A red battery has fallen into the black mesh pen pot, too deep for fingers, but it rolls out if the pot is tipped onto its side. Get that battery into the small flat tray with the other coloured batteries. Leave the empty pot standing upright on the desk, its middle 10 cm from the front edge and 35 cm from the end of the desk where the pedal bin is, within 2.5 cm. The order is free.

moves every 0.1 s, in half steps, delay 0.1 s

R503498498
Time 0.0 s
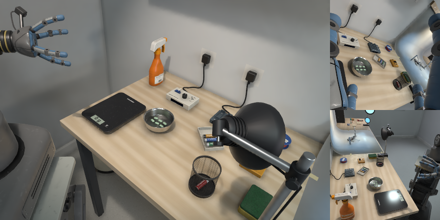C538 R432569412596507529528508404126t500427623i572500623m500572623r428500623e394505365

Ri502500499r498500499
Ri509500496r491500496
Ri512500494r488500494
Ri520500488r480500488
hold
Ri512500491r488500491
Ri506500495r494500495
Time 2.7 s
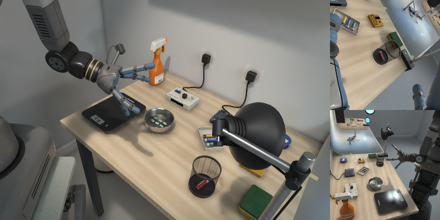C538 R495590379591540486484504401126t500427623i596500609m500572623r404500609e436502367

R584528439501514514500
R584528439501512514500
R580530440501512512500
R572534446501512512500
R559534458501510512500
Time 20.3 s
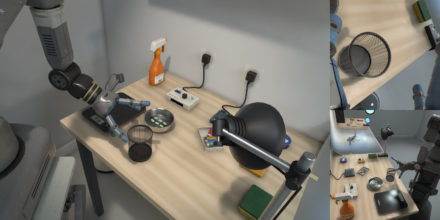C538 R484613378580559486483500401126t500428623i592500612m500573623r405500609e436513376

R487446500
R492460499
R497474500
R499486498
hold
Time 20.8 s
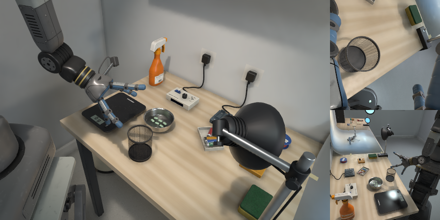C538 R481601379580559486483500401126t500427623i592500612m500573623r405500609e431502368

hold
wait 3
R503498498
hold
hold
hold
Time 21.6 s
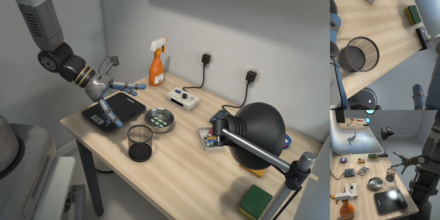C538 R481601379580559486483500401126t500427623i592500612m500573623r405500609e431502368

hold
hold
hold
hold
hold
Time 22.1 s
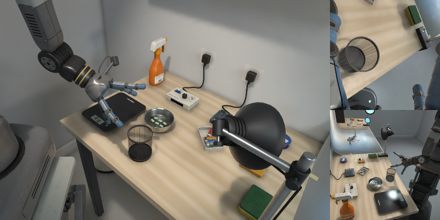C538 R481601379580559486483500401126t500427623i592500612m500573623r405500609e431502368

hold
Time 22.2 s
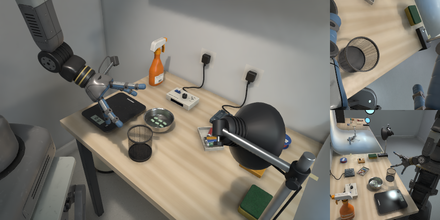C538 R481601379580559486483500401126t500427623i592500612m500573623r405500609e431502368

hold
hold
hold
hold
hold
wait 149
done
